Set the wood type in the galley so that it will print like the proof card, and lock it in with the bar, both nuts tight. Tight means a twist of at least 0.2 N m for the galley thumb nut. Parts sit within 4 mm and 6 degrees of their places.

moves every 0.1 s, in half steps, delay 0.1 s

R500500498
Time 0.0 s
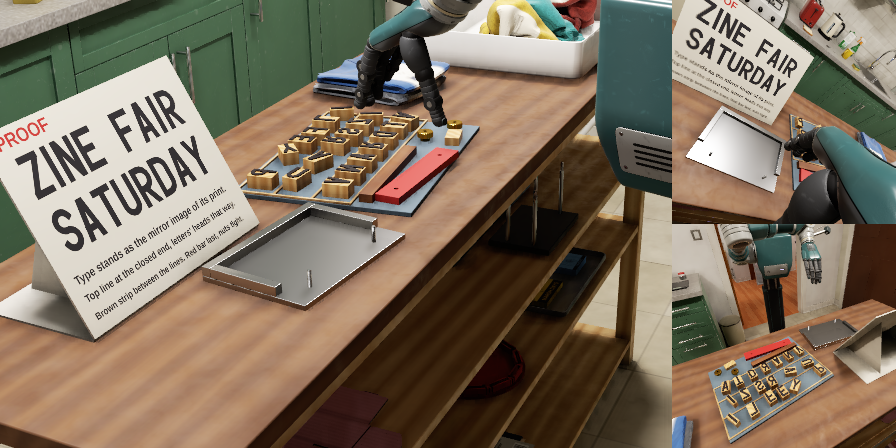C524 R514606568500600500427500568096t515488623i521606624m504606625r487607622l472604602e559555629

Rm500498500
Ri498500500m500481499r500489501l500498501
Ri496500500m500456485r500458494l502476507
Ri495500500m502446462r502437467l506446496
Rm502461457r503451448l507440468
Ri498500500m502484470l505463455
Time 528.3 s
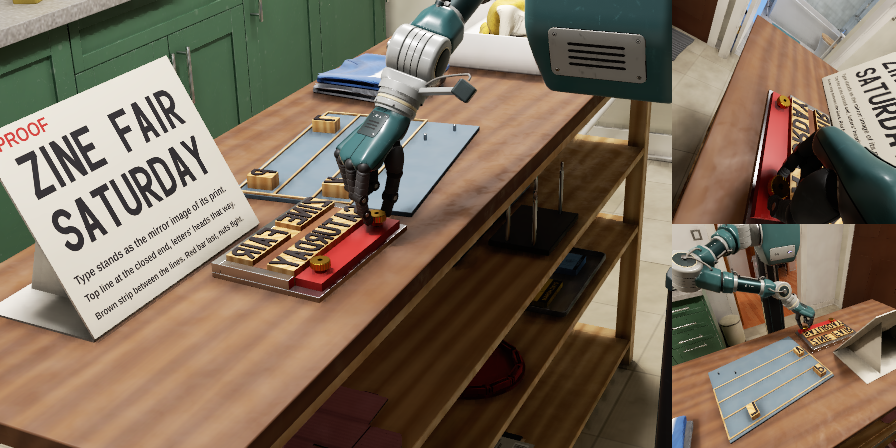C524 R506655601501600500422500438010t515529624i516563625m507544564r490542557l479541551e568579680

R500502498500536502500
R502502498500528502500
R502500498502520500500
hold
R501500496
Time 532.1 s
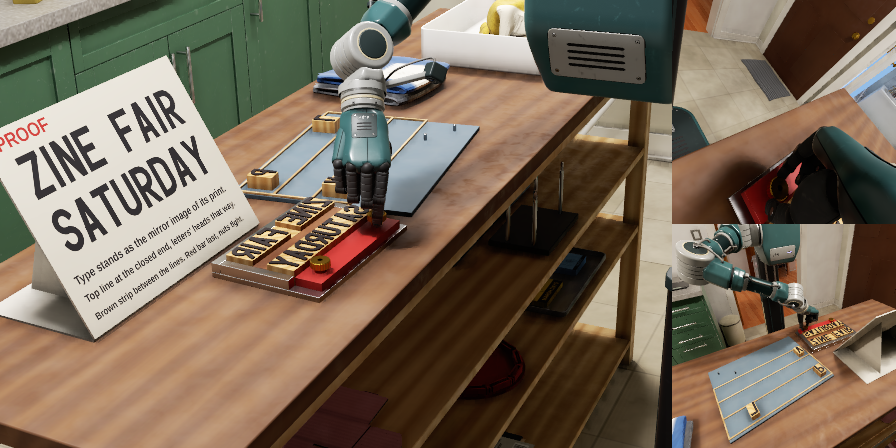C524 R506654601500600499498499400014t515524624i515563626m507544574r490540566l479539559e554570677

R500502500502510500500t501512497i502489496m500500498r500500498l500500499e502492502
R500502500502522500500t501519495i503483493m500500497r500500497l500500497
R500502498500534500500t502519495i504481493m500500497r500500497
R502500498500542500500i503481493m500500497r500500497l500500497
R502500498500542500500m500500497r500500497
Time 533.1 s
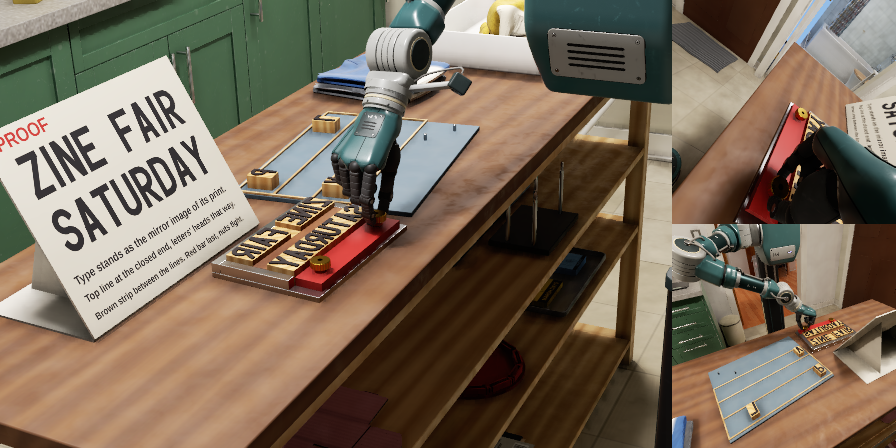C524 R506655601500600500444500417010t514528624i516562625m507544566r490540558l479540553e562570680

R501500496500544500500m500500497l499501499
R501500496500544500500
R503500497500542500500m500501498r500501499l500501499
R503500497500540500500
R503500497500538500500
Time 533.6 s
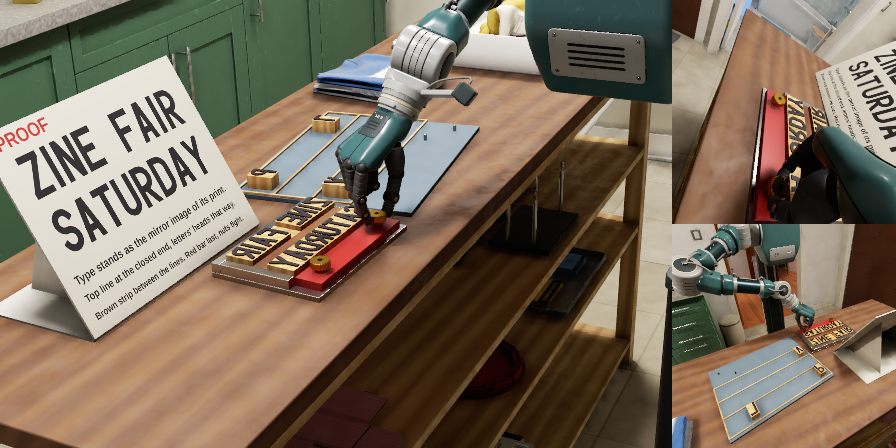C524 R506655601500600499418499443011t514528624i516562625m507545563r490542556l478541551e570582680

R503500497502528500500t504518495r499501499l500501500
R500500498502518500500
R501500496500510498500
hold
R503500497500500500500
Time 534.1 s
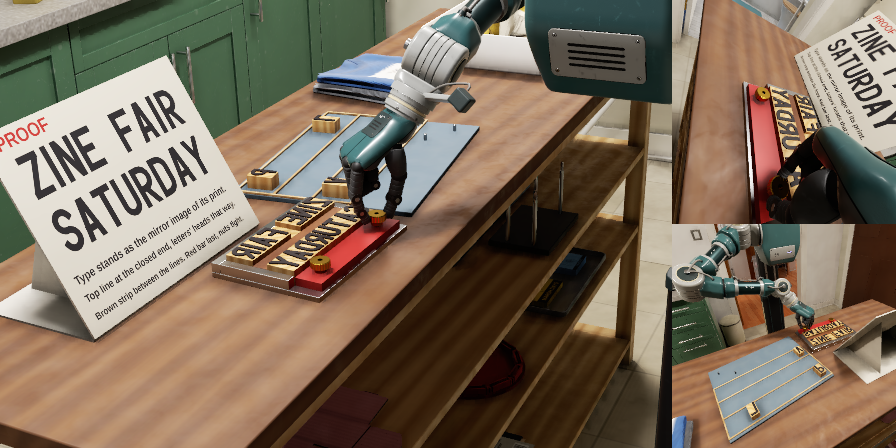C524 R506655601500600499410500457011t515528624i516562625m507545563r490542556l478542551e571587679

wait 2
Rt502509498i502490497
R503498497t500499500i500499500
R503498497500496500500i500501500
R501498496500488500500t500498500i500501500
R500500498500476500500t500498500i500501500
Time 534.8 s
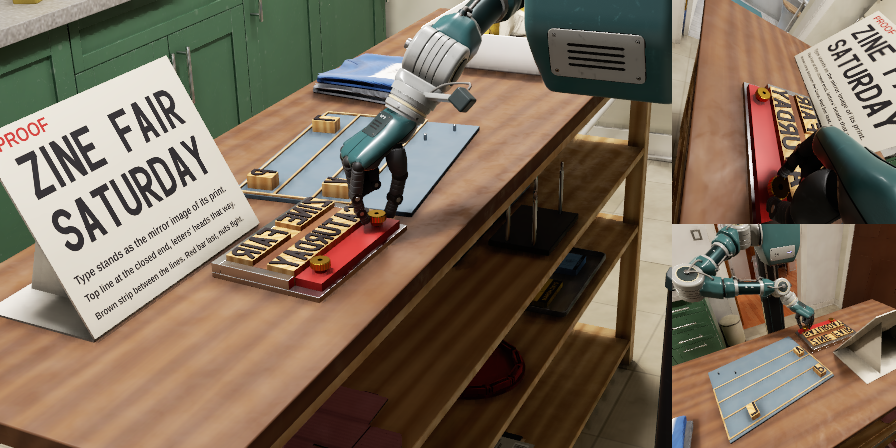C524 R506655601500600499411499455014t515526624i515565626m507545563r490542556l478542551e572586679

R498500498502464500500t500497500i500502500e482458508
R498500500502460500500t500497500i500503499
R500500498500458500500t500499500
R502500498500458498500i500503500m500499505r500498503l500500502
R503498497500458500500m500498507r500498506l501498505
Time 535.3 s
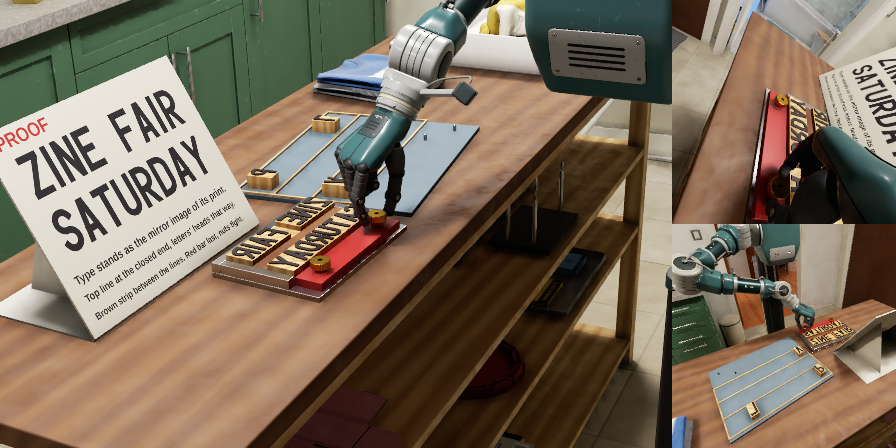C524 R506655601500600500430500429018t515523624i515568625m507545563r490542556l478542551e566575680

R501498496500458500500m499499508r500499505l501497505
R501500496500458500500m499500506l501498504
R498498498500458500500m500500502r500500502l500500503e471472492
R501498496500458500500m500500502l500500502
R503500497500458500500m500500502r500500502l500500502
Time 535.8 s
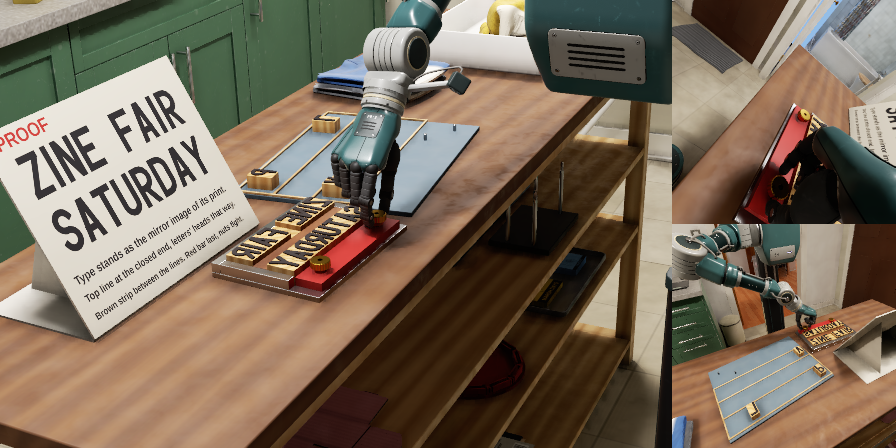C524 R505655601500600500459500409018t515524624i516570625m506543572r490541563l478540558e558566679

R503500497500458500500r500500502
R503500497500458500500r500500502
R501500496500462500500t500502500i499498500r500500502
R501500496500472500500t501504499i500496499
R501500496500484500500t500501500i500498500
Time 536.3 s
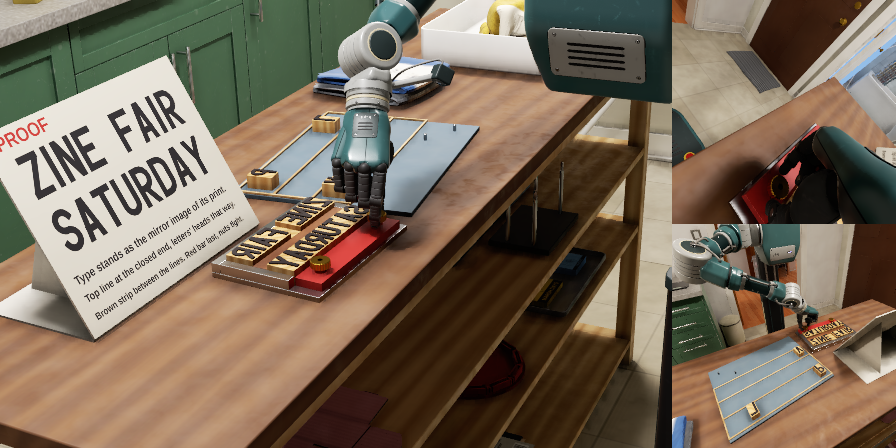C524 R506655601500600500492500400016t515525624i515569625m506543574r490541566l478539559e555570677

R503500497500492498500t500503500i500496500
R501500496t500498501
Ri500496500
R500500498500502500500t500498500i500496500
R502502498500506500500i500496500
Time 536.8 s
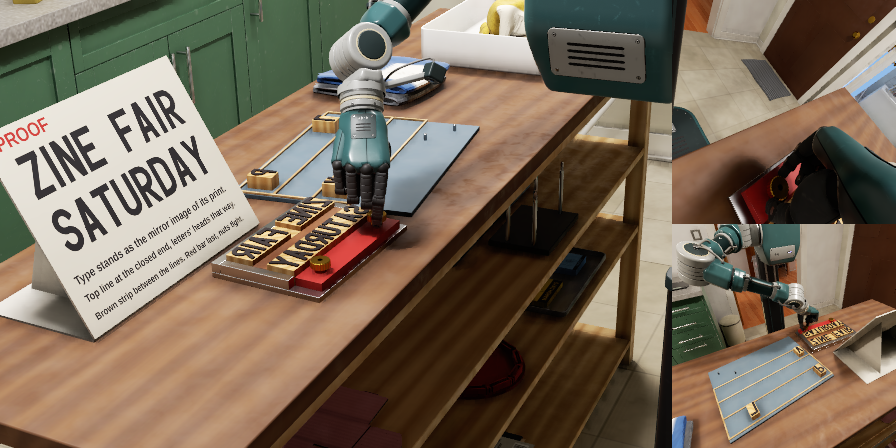C524 R506655601501600500498500400014t515524625i515564625m506543574r490541566l478539559e554571677

R502502498500510500500t500502500i500499500
R502502498502522500500t501510499i501493498m500500499r500500499
R500500498502534500500t501517496i502486495m500500497r500500497l501500498
R500500498500540500500t502520494i503481493e512478509
R500500498500542500500m500500497r500500497l501500497
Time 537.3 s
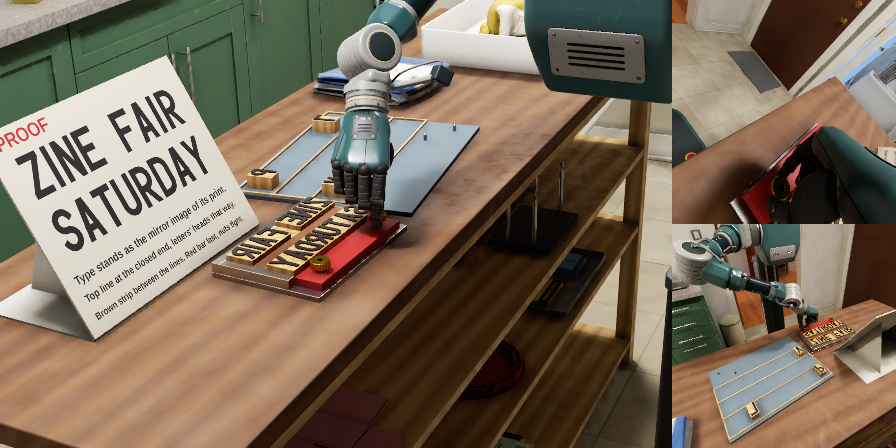C524 R506655601501600500480500402011t514527624i515562625m506543572r490541564l479539558e556568678

R500500498500542500500t503520494i504480493m500500497r500500497
R502498498500542500500t503519494m500500497l500500498
R503500497500542500500m500500497r500500497l500500498
R501500496500542500500
R501500496500544500500i501480492m500500497r500501497l500501498
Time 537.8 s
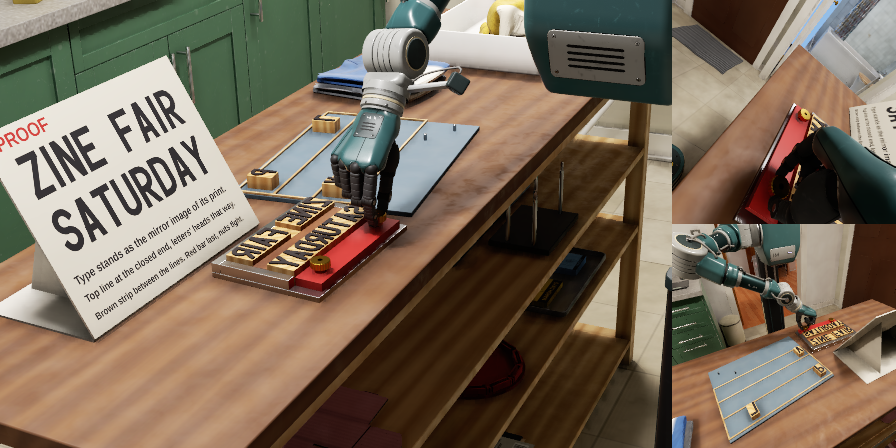C524 R506655601500600499447500415010t513528624i518562625m506543567r490540560l479540554e560568680

R503500497502544500500
R503500497502544500500t505519494m500500497r500501498l500501498
R502500498502542500500
R502500498500540500500
R503500497500538500500t505519494i502481493m500502499r500501499l500501499
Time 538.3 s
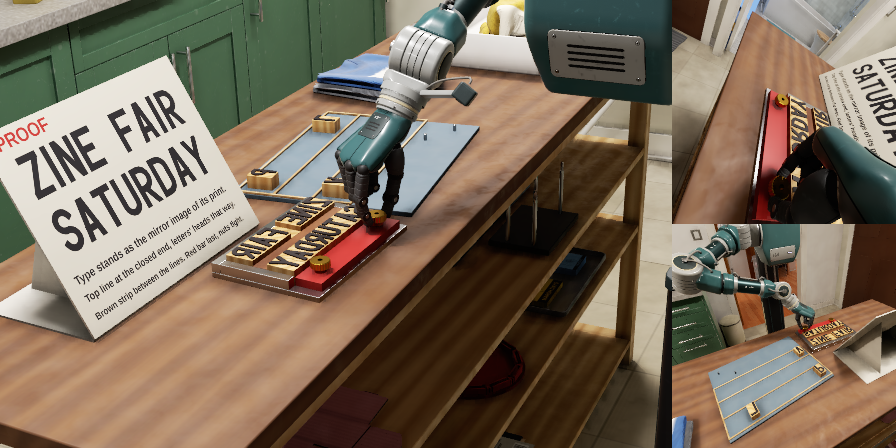C524 R506655601500600500420500440010t514528624i516562625m506543564r490541557l478541552e569582680

R503498497500530500500
R503498497500520500500
hold
R503498497
hold
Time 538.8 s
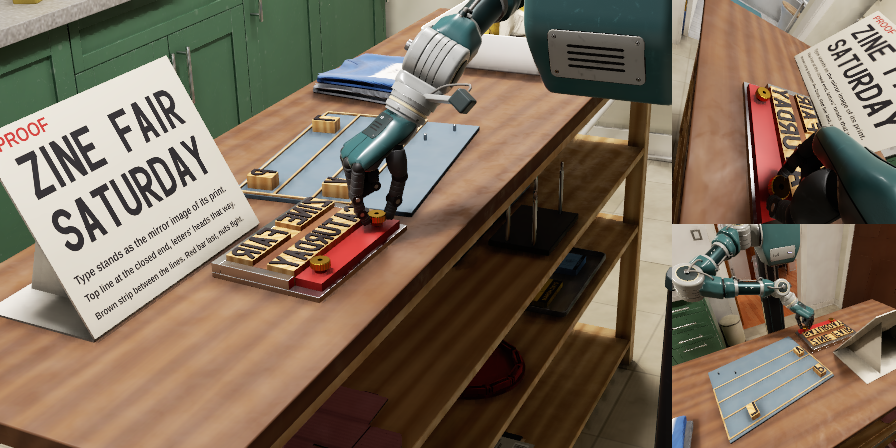C524 R506655601499600499410499456011t516528624i515563625m506545563r490542556l478542551e572586679

hold
R503496497502500498500t502510498i502490497
Rt499500500i500499500
R503496497500494498500t500499500i500501500
R503496497500488500500t500498500i500501500
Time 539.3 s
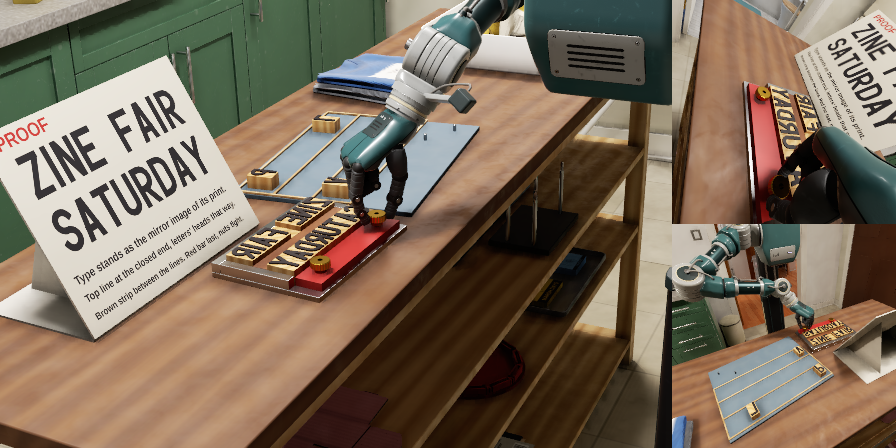C524 R506655601500600500411500455013t515527624i515565626m506545563r490542556l478542551e571586679

R502498498500476500500t500498500i500501500
R502500498500464500500t500497500i500501500
R500500498500458500500t500497500i500504499m500498503r500499502l501498502
R501500496500458500500t500498500i500505499m500499504r500498506l501498503e469446503
R501502496500458500500i500504499m500498507l500498506
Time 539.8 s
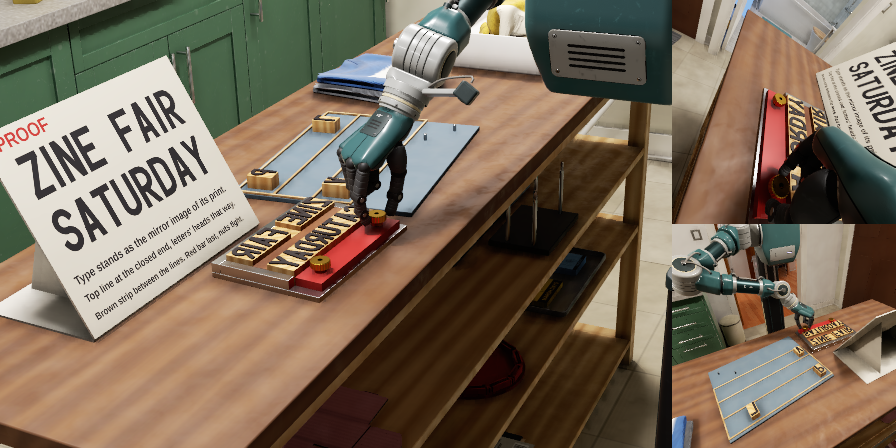C524 R506655601500600500427500432018t515524624i515569625m506544565r490541559l479540553e567577681

R501502496500458500500i500501500m500499507
R501500496500458500500m500500506r500500502l500500503
R499498496500458500500m500500502r500500502l501500502e461456490
R498498498500458500500i500499500m500500502r500500502e473480490
R501500496500458498500m500500502r500500502l500500502
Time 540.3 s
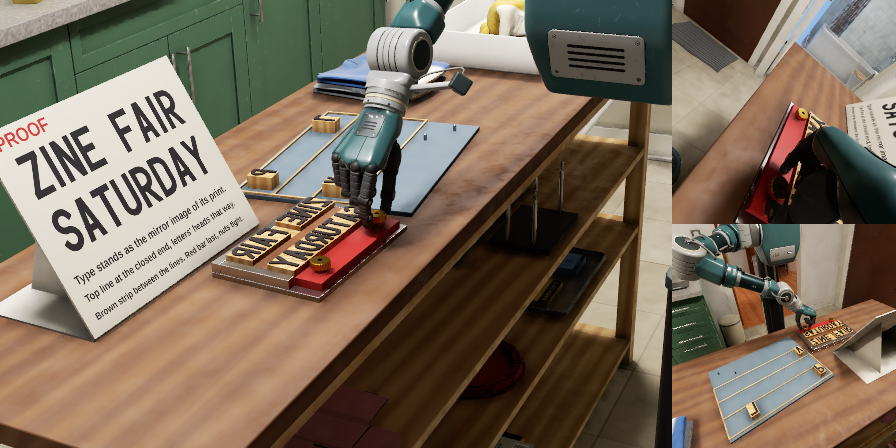C524 R506655601500600499456499410019t515523624i515571625m507543573r490540564l479539558e558566679

R503500497500458500500r500500502
R501498496500458500500
R503500497500460500500
R503500497500462500500t500502500i500498500
R502500498500472500500
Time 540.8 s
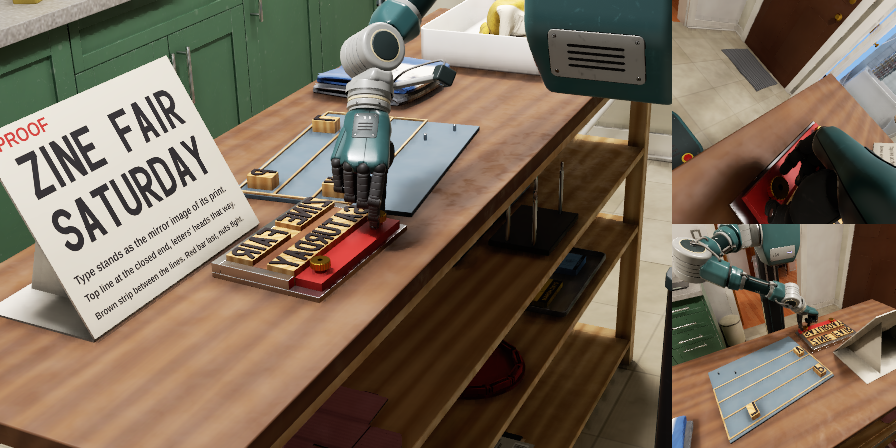C524 R506655601500600500490500401018t515524624i515570625m507543574r490540566l478539560e555569677

R500500498500482500500t500508499i501493499m500501498r500500498l501500498
Rt500503500i500497500m500501500r500500501l501500500
Rt500498500i500497500r500500501
Ri500498501r500500501l500500501
Ri500497500
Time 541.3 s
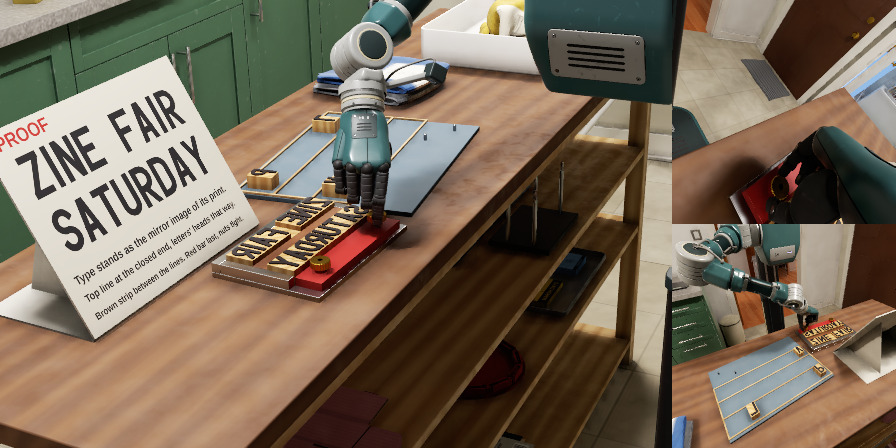C524 R506655601500600499498499400015t515525624i516565625m507544574r490540566l479539560e554571677

R500498498502504500500i500496500
R500498498500510500500i500495500
R500498498500524500500t500504500i500496499
R500500500500534500500t501512498i502489496m500500497r500500497l500500498e511480506
R500500500502540500500t502519495i503482493
